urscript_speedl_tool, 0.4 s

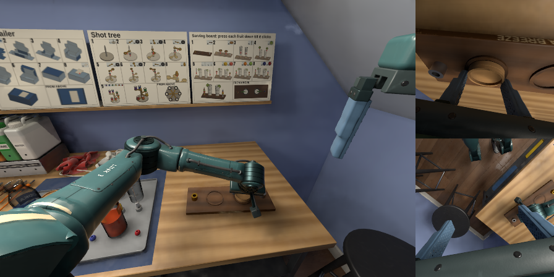R 225 105 143, 0 100 0, -90 0 44, 110. L 138 473 427, 7 86 50, -99 0 13, 57. Base. Head 26 29. Camera 510, 0 48 88, 100 0 0

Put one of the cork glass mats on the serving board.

speedl(in_tool([0.000, 0.000, 0.000, 0.00, 0.00, 0.00]), a=5) # right
rq_move(0) # right
speedl(in_tool([-0.005, 0.000, -0.004, 0.00, -0.03, 0.00]), a=5) # left
rq_move(146) # left
set_base([0.000, 0.000, 0.000])
set_head([0.00, 0.00])
